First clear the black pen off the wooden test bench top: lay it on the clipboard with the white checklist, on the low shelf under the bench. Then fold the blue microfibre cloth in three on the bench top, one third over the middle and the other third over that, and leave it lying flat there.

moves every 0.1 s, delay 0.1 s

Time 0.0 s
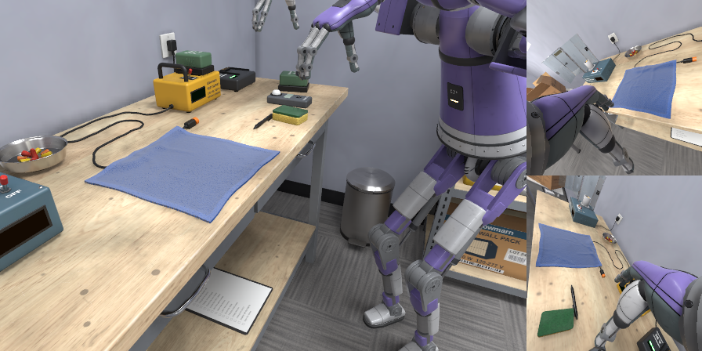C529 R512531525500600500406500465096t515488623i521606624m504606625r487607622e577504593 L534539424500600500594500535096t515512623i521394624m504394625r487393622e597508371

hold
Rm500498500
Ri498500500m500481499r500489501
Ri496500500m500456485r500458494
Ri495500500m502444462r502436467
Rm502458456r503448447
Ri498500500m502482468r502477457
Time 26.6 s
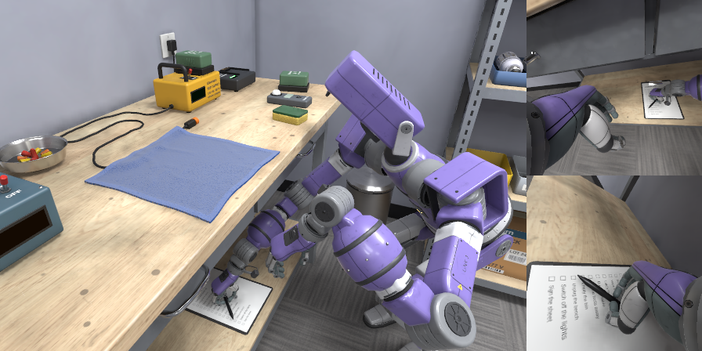C529 R468759473507600503409508459004t518532607i519558608m506545564r490542557e536677527 L519650408517596523598482503037t515479624i521427625m504427625r488426622e584641360

Rt499497500m500499507r500499505
Rm500499507r500498506
Rm500500505r500499505
R501498500
R501494500m500500502r500500502
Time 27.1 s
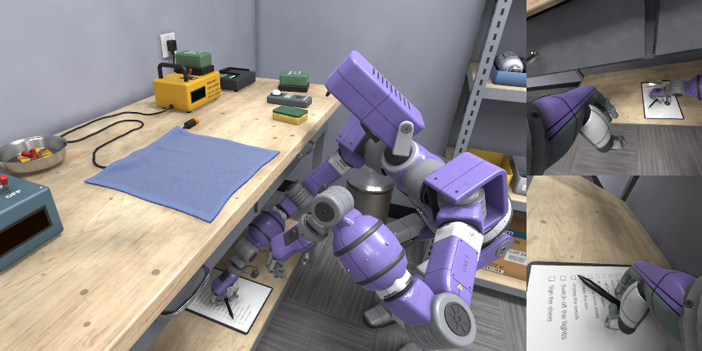C529 R468759473507600503409508459011t517528607i517565608m506543572r490540564e536677527 L519650408517596523598482503037t515479624i521427625m504427625r488426622e584641360

R503489498499500501500r500500501
R507483495497499501500
R515480488493498501500
R526482479488496501500
R536487472485494501500
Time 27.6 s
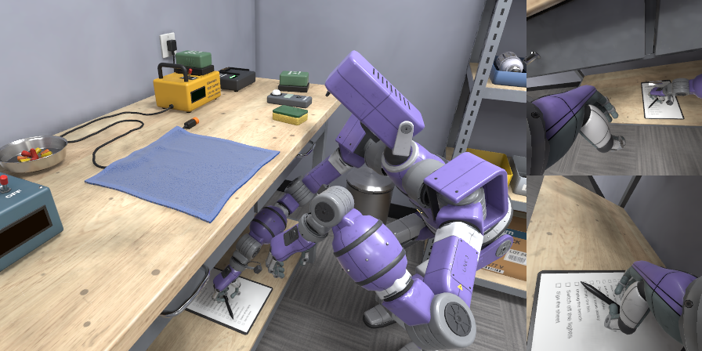C529 R472752469506600497410504457011t517528607i518565608m506543574r490540566e539677536 L519650408517596523598482503037t515479624i521427625m504427625r488426622e584641360

R539493469483493501500
R539499469483493501500
R539504469483492501500
R540505470483492500500
R541502472482492499500
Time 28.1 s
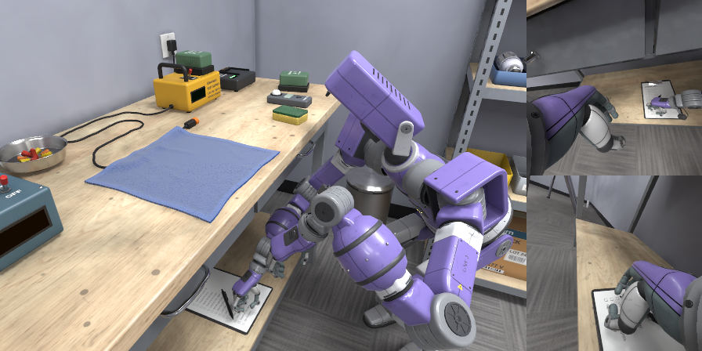C529 R490750454506596472415489448011t517528607i518565608m506543574r490540566e547681540 L519650408517596523598482503037t515479624i521427625m504427625r488426622e584641360

R543497477483494497500
R545490483483495495500
R547483489484497493500
R545476496486498492500
R545472502487500491500
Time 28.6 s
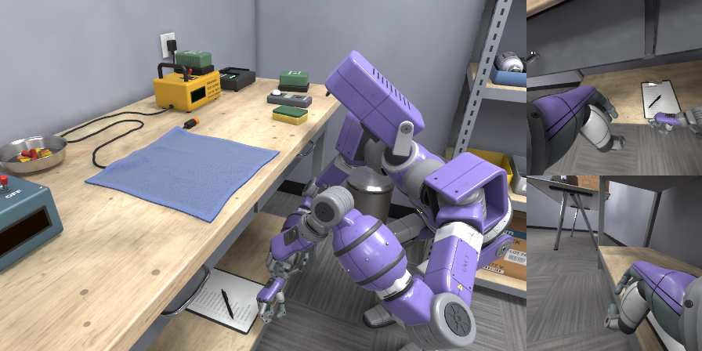C529 R513746443515582446420478445011t517528607i518565608m506543574r490540566e556684545 L519650408517596523598482503037t515479624i521427625m504427625r488426622e584641360

R542469506488502491500e533500525
R540467510490503491500e538499524
R538466513491503490500e538495524
R537464515491504490500
R535464516491505490500
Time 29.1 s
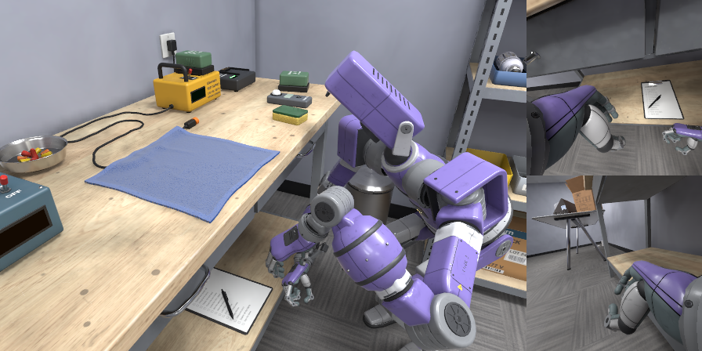C529 R535729446525567430415481451011t517528607i518565608m506543574r490540566e573683557 L519649408517596523598482503037t515479624i521427625m504427625r488426622e584641360

R534463518491506491500e547488521
R534462519492506491500
R531464518493506491500
R525470516494506492500e540480513
R520476513494505494500e534482509
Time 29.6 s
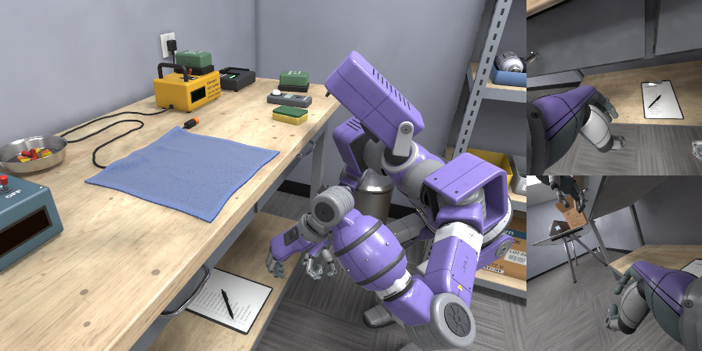C529 R553709455527552419408490463011t517528607i518565608m506543574r490540566e596676568 L519650408517596523598482503037t515479624i521427625m504427625r488426622e584641360

R514483509496503496500e522486507
R508490506498502498500
R504495503499501499500
hold
hold
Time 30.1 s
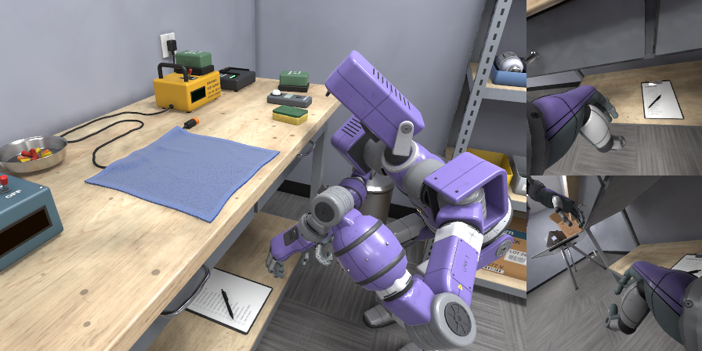C529 R559700459525545414405494469011t517528607i518565608m506543574r490540566e608670571 L519650408517596523598482503037t515479624i521427625m504427625r488426622e584641360

hold
R500499500 L500498500
R500496500e499496501 L500495500e500497502
R500491500e500493501 L500491500e500494503
R500487500e501489500 L501487500e501490503
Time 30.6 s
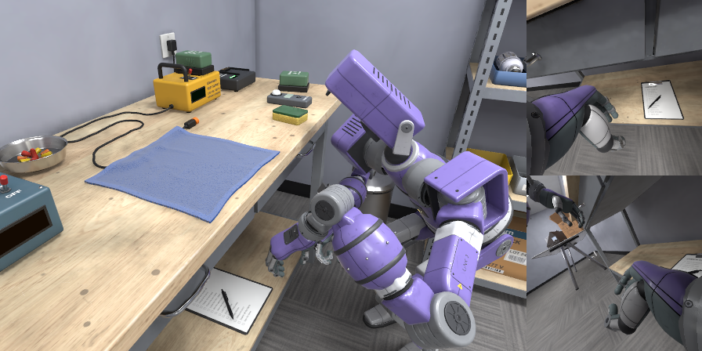C529 R559698459525545414405494469011t517528607i518565608m506543574r490540566e607668572 L519647408517596523598482503037t515479624i521427625m504427625r488426622e584640361

R500484500e501487500 L501484500e502486504
R500481500e501484500 L500480500e503481504
R500478500e502482500 L500477500e502478504
R500474500e503481500 L500474500e502476505
R500472500e503480500 L500472501500500501500e502475505
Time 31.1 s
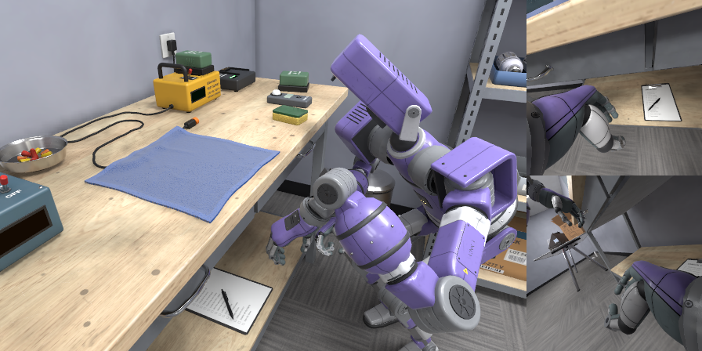C529 R559687459525545414405494469011t517528607i518565608m506543574r490540566e608660572 L519636408517596523598482503037t515479624i521427625m504427625r488426622e585630363

R500474500e502480500 L500474501e503476505
R500477500500500501500e501480500 L500477500e504476505
R500480500e500480500 L500480499e504477504
R500479500e500480500 L500478500e504477504
R500478500e500480500 L501478501e503477505
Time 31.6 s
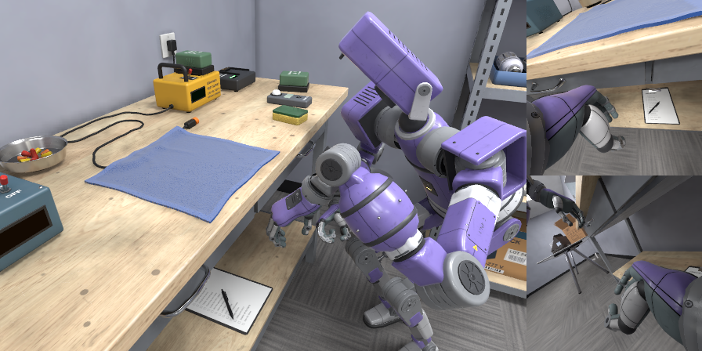C529 R559676459525545414405493469011t517528607i518565608m506543574r490540566e609652572 L519625408516596523598482504037t515479624i521427625m504427625r488426622e586620365

R500479500e500480500 L500479500e504477504
R499478500e500480500 L500478500e504476504
R499480500e500480500 L500480500e504477504
R500478500e500479500 L500478500e503477504
R500478500e500479500 L500478499e503477504
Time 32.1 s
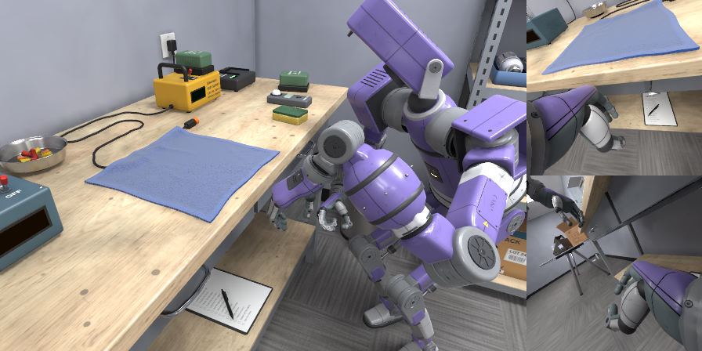C529 R559665459525545414405493469011t517528607i518565608m506543574r490540566e609641572 L519614408517596523598482503037t515479624i521427625m504427625r488426622e588608367

R500479500e500480500 L500479500e503478504
R500479500e500480500 L500479500e503477504
R500479500e500480500 L500479500e503477504
R500479500e500480500 L500479500e503478504
R500478500e500480500 L499478500e502477504
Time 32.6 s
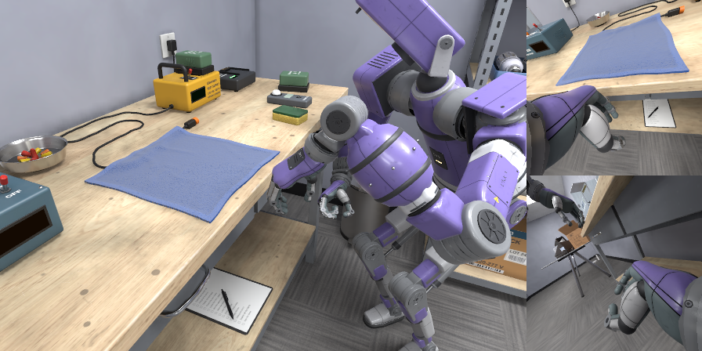C529 R559654459525545414405493469011t517528607i518565608m506543574r490540566e609631572 L519603408517596523598482503037t515479624i521427625m504427625r488426622e590596369

R500478500e500480500 L499478500e502477503
R500480500e500481500 L500480500e502479503
R500480500e500481500 L500480500e502479503
R500478500e501481500 L500478500e501478503
R500479500e500482500 L500480500e501479503
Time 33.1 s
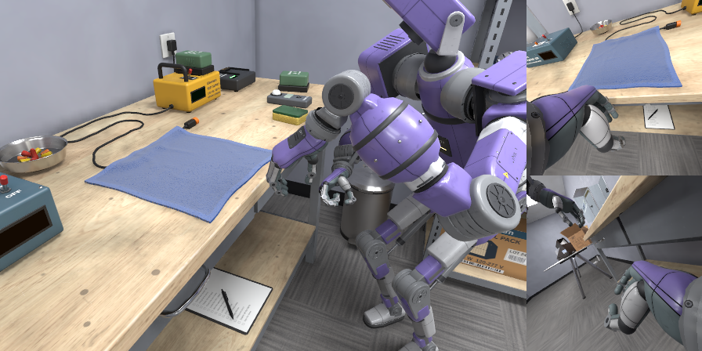C529 R559643459525545414405493469011t517528607i518565608m506543574r490540566e609621572 L519592408516596523598482504037t515479624i521427625m504427625r488426622e591584371

R499479500e500481500 L500480500e501479503
R500479500e500481500 L500479500e500479503
R500479500e500481500 L499478500e500479503
R500479500e500482500 L500479500e500480503
R500480500e500482500 L500480500e501480503
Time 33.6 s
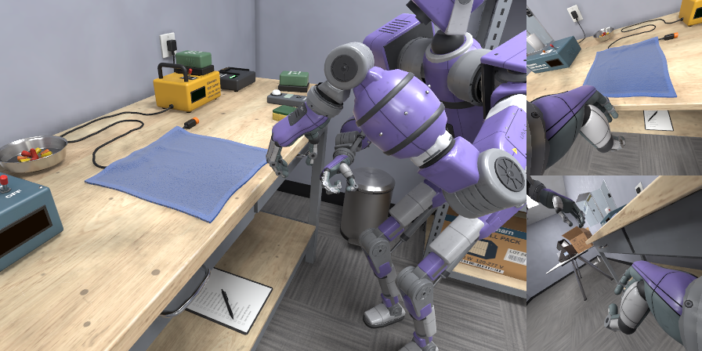C529 R559632459525545414405493469011t517528607i518565608m506543574r490540566e609611572 L519581408516596523598482503037t515479624i521427625m504427625r488426622e591574372

R500478500e500481500 L500478499e500479503
R500478500e500481500 L500478500e500478503
R500479500e500481500 L500479500e500479503
R500480500e499481500 L500480500e501479503
R500479500e499480500 L500479500e501479503
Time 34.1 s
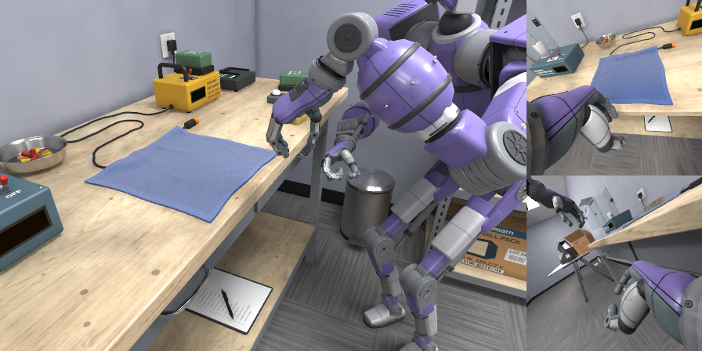C529 R559621459525545414405493469011t517528607i518565608m506543574r490540566e609601572 L519570408516596523598482503037t515479624i521427625m504427625r488426622e592563374

R500478500e499479500 L500479500e501478503
R500480500e499479500 L500481500e501479504
R500483500e499479501 L500484500e502480504
R500486500e499480501 L500486500e503483504
R501491500500500499500e499487501 L500492500500500499500e502489503
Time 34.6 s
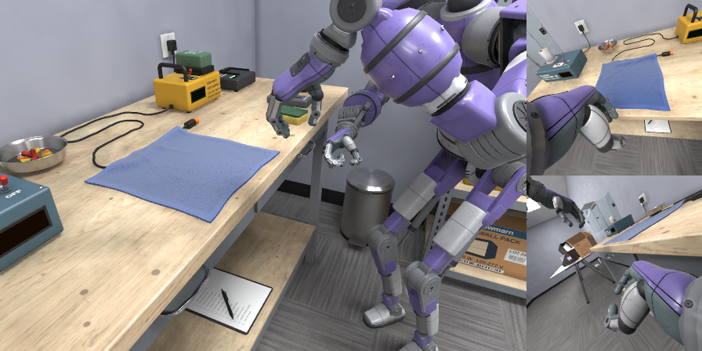C529 R559611459525545414405493469011t517528607i518565608m506543574r490540566e609590572 L519560408516596523598482503037t515479624i521427625m504427625r488426622e593552375

R501495500e499493501 L500496500e500495502
Re500498500 L500499500e499499502
hold
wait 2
Rt500499502i500502503m500500502
Rt501492510i499511512m499499512r500499506
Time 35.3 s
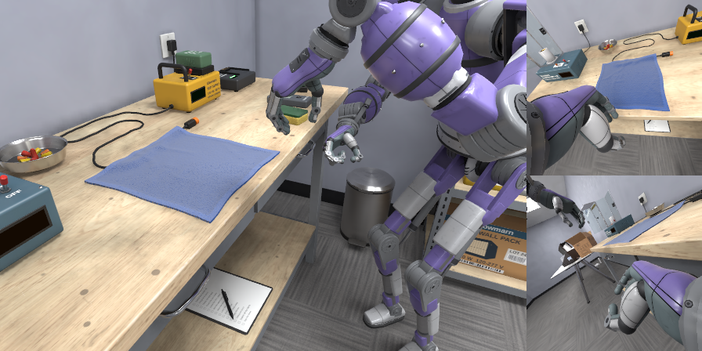C529 R559609459526545414405494469011t517528607i518565608m506543574r490540566e609587572 L519559408517596523598481503037t515479624i521427625m504427625r488426622e593550377

R500500500t500479517i500526517m498513534r499504530
Rt499466514i502534512m498543547r498526551
Rt500468507i504527504m499555537r498563548
Rt498480500i504514499m499548517r498563526
Rt498491499m500527502r500536505
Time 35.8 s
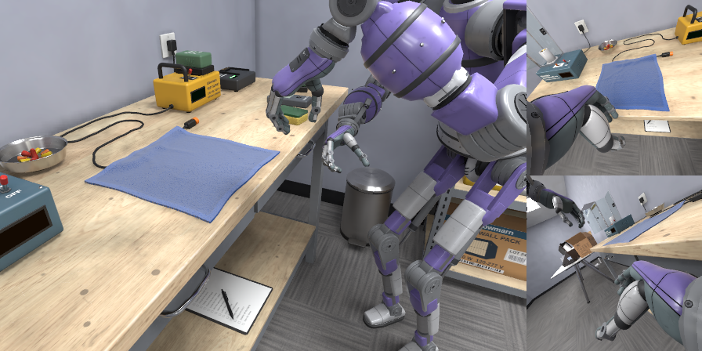C529 R559609459525545414405494469088t517493624i519604625m504587625r488580623e609587572 L519558408517596523598481503037t515479624i521427625m504427625r488426622e593549377

Rm500512499r500515497
hold
Rm500502500r500505499
Ri500504499
hold
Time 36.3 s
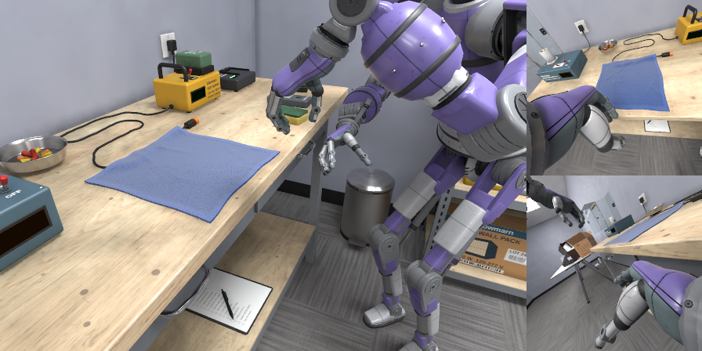C529 R559609459525545414405494469096t515488623i521602625m504606625r488607621e609587572 L519558408517596523598481503037t515479624i521427625m504427625r488426622e593549377

hold
hold
hold
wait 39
R497491503500498504500t500510501i500492501m500495500r500495500 L498499499t500501500i500499500m500499500
R495481506500496508500t500516501i500486501m500489500r500489500 L496499498499501501500
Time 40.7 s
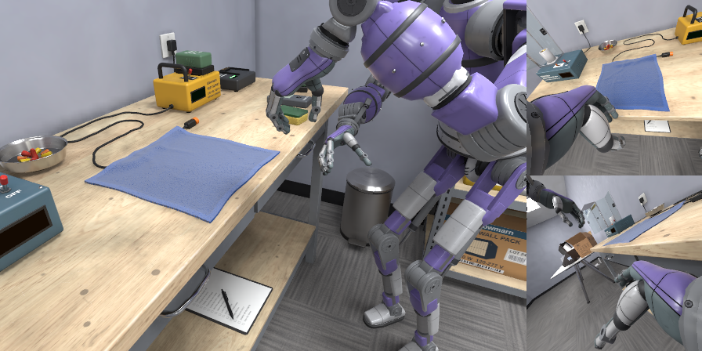C529 R559609459525545414405494469096t515488623i521606624m504606625r488607621e609587572 L519558408517596523598481503037t515479624i521427625m504427625r488426622e593549377

R491470509500493512500t500516501i500486501m500488500r500488500 L493498497498502501500
R489464511500492515500t500513500i500488500m500488500r500488500 L491499497498502501500
R487460512500491517500t500513500i500488500m500488500r500488500 L490498497498502502500
R486460511499491517500t500514500i500489500m500488500r500488500 L491498496497503502500
R484460510498492517500t500512500i500488500m500488500r500488500 L491498496497503502500
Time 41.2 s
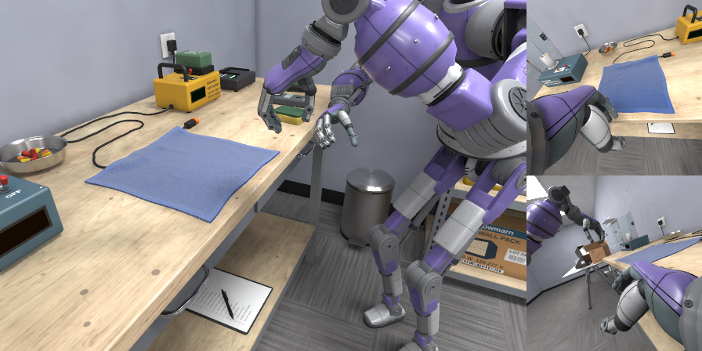C529 R554592464524551418415471457060t515511624i521584625m504588625r488588621e595576582 L515557406516597519599484501038t515480624i521427625m504426625r488426622e591548378

R482461510498492518500t500504500i500495500m500488500r500488500 L491498496498502502500
R481462508498493518500t500502500i500495500m500495500r500495500 L491498496498502502500
R478463507499494517500t500502500i500497500m500495500r500495500 L491498496498502501500
R477468504499495515500t500501500m500499500 L492499497498502501500
R476474503499497514500t501514497i500491498m500494499 L493499497498502501500
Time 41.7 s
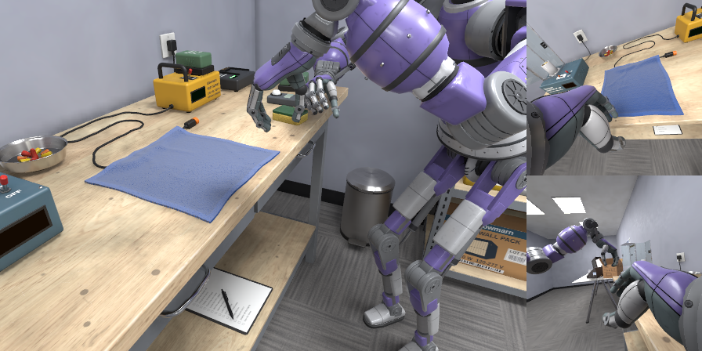C529 R544573469518556419434446448040t515520624i521574626m504575625r488575622e575552590 L510556404514598515599486497038t515480624i521427625m504426625r488426622e589545379

R474476500500498513500t500501500i500498500m500499500 L494499497498502502500
R469480495502499513500t501511498i500494499m500496499 L493499497
R460483490504500514500t499494502i500504501m500501501 L492499497498501502500
R454490485507503512500t500495501m500501500 L491499497498502501500
R451497480510506510500 L491498497498502502500
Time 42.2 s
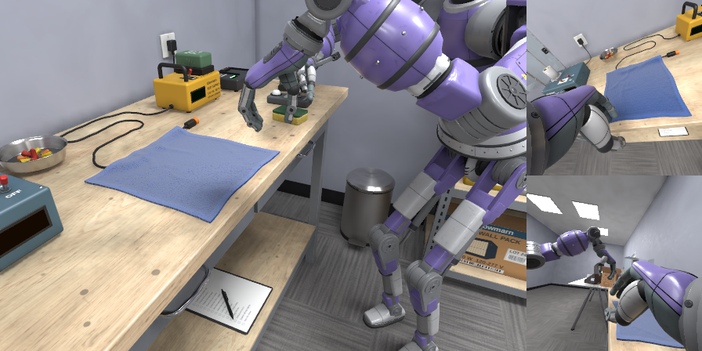C529 R527563467506562421449434444030t515526624i521570625m504572625r488574622e563539587 L506556402512599511599489495038t515480624i521427625m504426625r488426622e587544380

R452500479513509506500t500497500e467489473 L491498496498502502500
R457499481514511502500e469481473 L491499495498502502500
R465497486514513497500e475479476 L491499496498503502500
R474496490513513493500e480481478 L491499497498503502500
R483495494511513490500e486482484 L491499497497502502500
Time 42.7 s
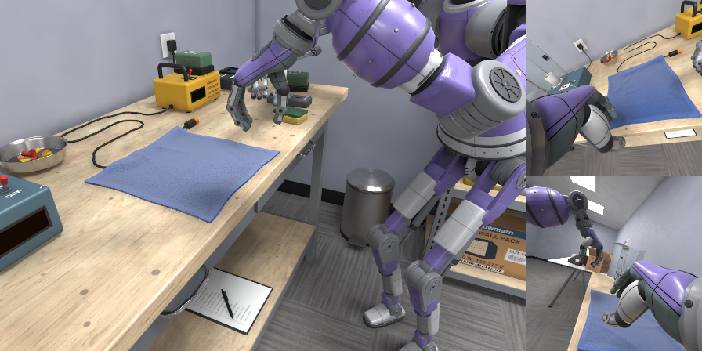C529 R505563458492578438442446440037t515521624i521572625m504573625r488574622e548531574 L502555400509599507599492490038t515480624i521427625m504426625r488426622e585542382

R488495497509513489500e489483487 L490500496497502502500
R492496499507512488500e492486490 L490499496498502502500
R495496501505512487500e493488489 L491499496498502502500
R497495501504513487500 L491498496498502502500
R498495500504514487500 L491500496498502502500
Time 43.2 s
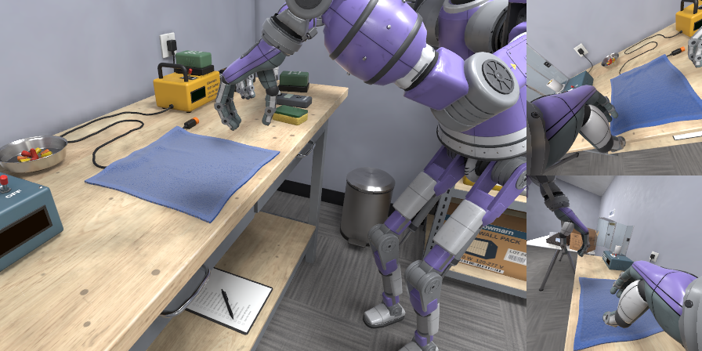C529 R500561458497587450420469449037t515521624i521572625m504573625r488574622e542523567 L496555398506600503599494487038t515480624i521427625m504426625r488426622e582539383

R498494499504515489500 L490499496498502502500
R499495498505515490500 L490500496498502502500
R500495496505516491500 L491500496498502502500
R500495495506517493500 L491500496498502502500
R500496493507517494500 L491500496498502503500
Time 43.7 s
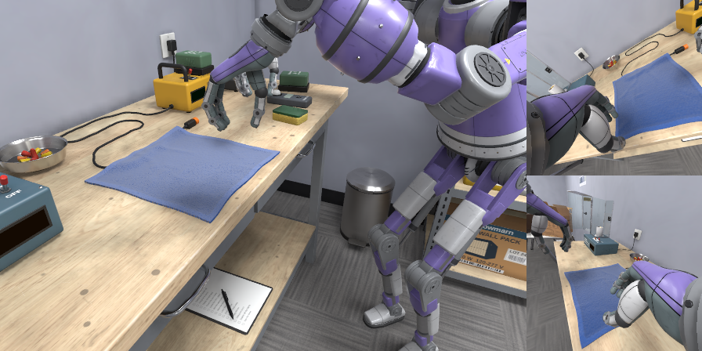C529 R500559457501591459404490475037t515521624i521572625m504573625r488574622e537518558 L491555396503600499599497483038t515480624i521427625m504426625r488426622e580537386

R501495491508516495500 L491500496498502503500
R502495490509516496500 L491500496498502502500
R502495490510516497500 L490499496498502502500
R502497489511516498500 L490500496498502502500
R502497488512515498500 L491501496498502502500
